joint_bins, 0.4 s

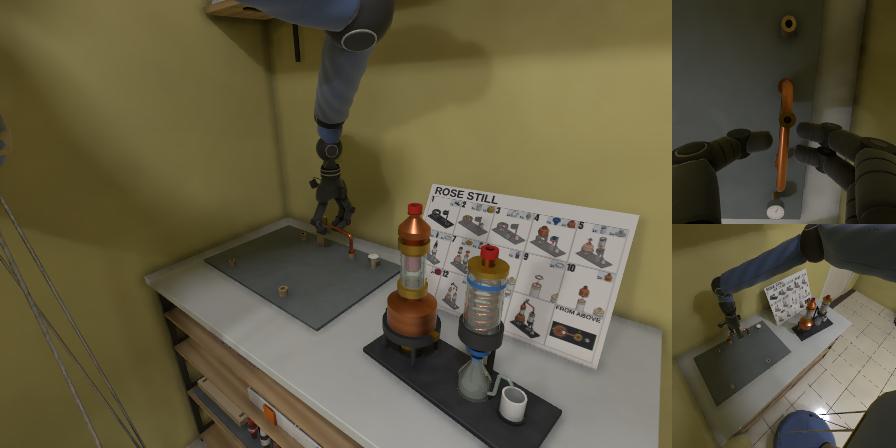R joints 76 16 -109 68 -60 -4 146, 860 -46 86, 3 5 -100, 100 -5 3, 26, tips 0 -25 159, 15 23 160, -15 23 160. Torso joints 928. Base. Camera 102 -747 535, 68 62 -38, 65 -75 -5

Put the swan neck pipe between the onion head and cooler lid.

127 128 128 127 129 128 127 44 128 128 128 128 128 128 128 128 128 128 128 128 128
